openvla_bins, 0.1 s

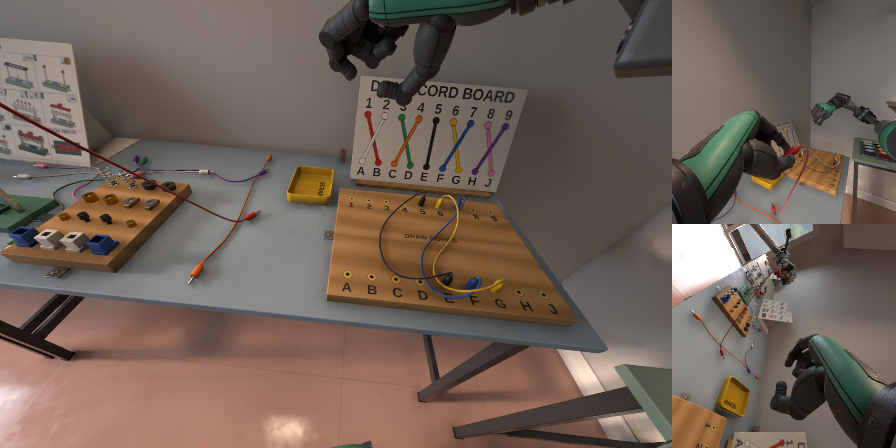R 31 -152 250, -26 17 95, -92 -34 -19, 14, tips 18 27 106, 17 67 107, 6 44 74, -10 40 66, -22 39 59. L -351 -155 191, 82 51 26, -53 85 -2, 1, tips 16 -36 124, 16 -58 126, 7 -45 63, -10 -43 56, -22 -41 51. Base. Camera 1162, 6 -72 -69

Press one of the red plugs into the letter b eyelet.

128 128 128 128 128 128 38 128 128 128 128 128 128 128 128 128 128 128 128 128 128 128 136 127 132 129 131 128 0 128 128 128 128 128 128 128 128 128 128 128 128 128 128 128 128 128 128
